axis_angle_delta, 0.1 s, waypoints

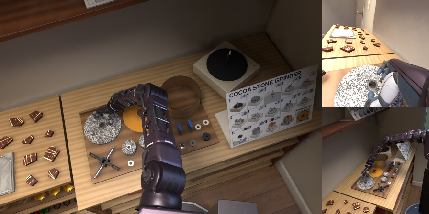R 425 -495 70, 16 43 -89, 94 -34 1, 30, tips 13 10 91, 13 69 92, 5 37 62, -8 34 56, -18 33 50. Base. Camera 15 -29 1156, 11 -46 -88, -99 -10 -7

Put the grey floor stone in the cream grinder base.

position: 0.4 -0.3 -0.8; rotation: 0.52 0.01 -0.86 1.3; thumb: 0.0 0.0 -0.1; index: 0.0 0.0 0.0; middle: 0.0 0.0 -0.2; ring: 0.0 0.0 0.0; little: 0.0 0.0 0.0
base: 0.0 0.0 0.0
